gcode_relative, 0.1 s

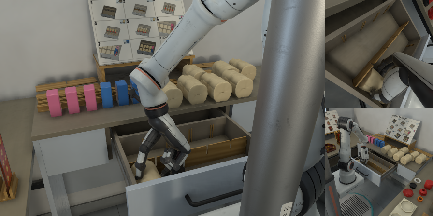R 369 155 51, -24 48 -84, 0 -87 -49, 55, tips 21 23 177, 34 100 178, 9 99 177, -14 60 82, -31 59 74. Base. Camera -231 335 583, 85 -30 -44, -34 -94 -1

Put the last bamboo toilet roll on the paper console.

G91 G1 X0.7 Y-0.7 Z2.0 A0.0 B0.0 C0.0 S38.5
